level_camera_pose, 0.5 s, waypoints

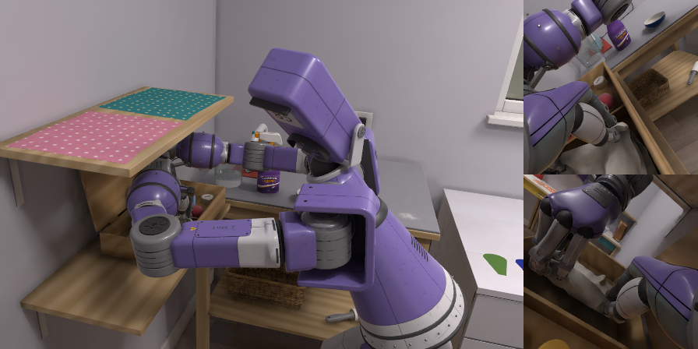R -298 623 1114, -8 95 -31, -23 -32 -92, 0, tips 15 42 124, 21 51 126, 7 51 125, -12 47 122. L -185 622 1086, 2 100 6, -24 6 -97, 0, tips 15 -38 125, 22 -51 126, 9 -52 126, -13 -48 122. Base. Camera 676, 2 40 92, 100 -6 0
R425656529492595469477468408000t500500500i500500500m500500500r500500500 L454656521502600506476506403000t500500500i500500500m500500500r500500500 B500500500

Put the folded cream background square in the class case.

R426656529492595470477469408000t505536480i497476488m498490494 L454656522501600505476506403000t505460478i496523489m496513492r500501500
